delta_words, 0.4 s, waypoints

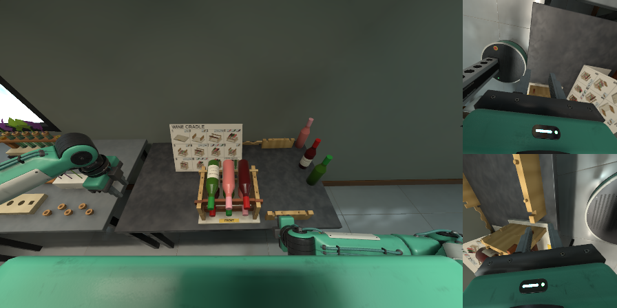R 195 682 196, -1 85 52, 2 52 -85, 34. L -398 505 269, 0 100 0, -2 0 100, 38. Base. Head 0 49. Camera 826, 0 76 65, 100 0 0

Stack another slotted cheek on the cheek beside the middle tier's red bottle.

R right 76 up 10 away 55 tipnear 29 tipright 1 L right 0 B500500500 E501501
